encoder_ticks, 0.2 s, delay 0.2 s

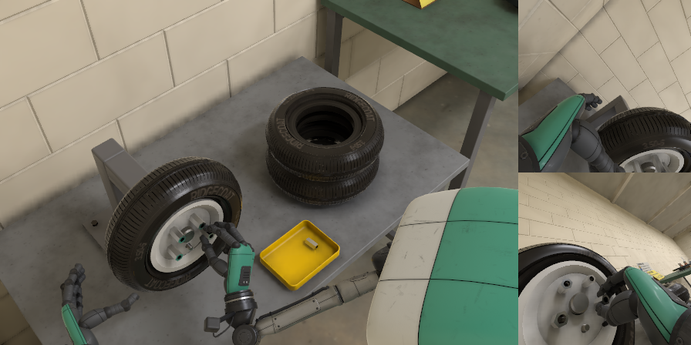R joints 42 11 -74 71 107 102 -27, 579 -87 257, 99 -16 0, -11 -71 69, 9, tips 15 34 124, 24 57 125, 6 59 125, -10 42 56, -22 42 51. L joints 29 13 -3 73 95 -44 10, 646 126 274, 19 -98 -1, -98 -19 1, 96, tips 15 21 118, 21 -115 119, 4 -115 120, -13 -116 117, -28 -113 96. Torso joints 268. Base. Camera 25 358 1208, 45 -50 -74, -77 -64 -4
2529,2173,1204,2854,3263,3206,1739,9,15,34,124,24,57,125,6,59,125,-10,42,56,-22,42,51,2375,2195,2015,2881,3134,1552,2160,96,15,21,118,21,-115,119,4,-115,120,-13,-116,117,-28,-113,96,268,0,0,2048

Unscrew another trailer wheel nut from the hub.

2617,2374,1024,2982,3152,3027,1276,0,15,46,120,22,51,123,5,54,123,-11,42,56,-22,42,50,2375,2195,2015,2882,3133,1553,2162,96,15,20,118,21,-114,119,4,-115,120,-13,-115,117,-28,-112,97,268,0,0,2048
